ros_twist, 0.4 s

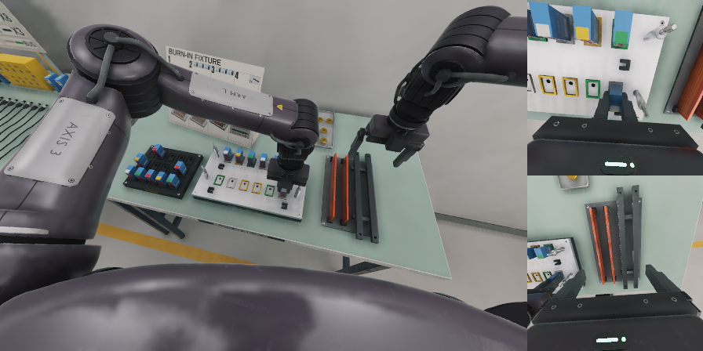R 463 -276 200, 0 0 -100, -17 -99 0, 110. L 423 -43 71, 0 2 -100, -16 -99 -2, 19. Base. Camera 126 3 604, 54 4 -84, 7 -100 0

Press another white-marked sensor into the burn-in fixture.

right_twist: {linear: {x: 0.000, y: 0.000, z: 0.000}, angular: {x: 0.00, y: 0.00, z: 0.00}}
right_gripper: {position: 0.110}
left_twist: {linear: {x: 0.000, y: 0.000, z: 0.000}, angular: {x: 0.00, y: 0.00, z: 0.00}}
left_gripper: {position: 0.030}
cmd_vel: {linear: {x: 0.000, y: 0.000}, angular: {z: 0.000}}
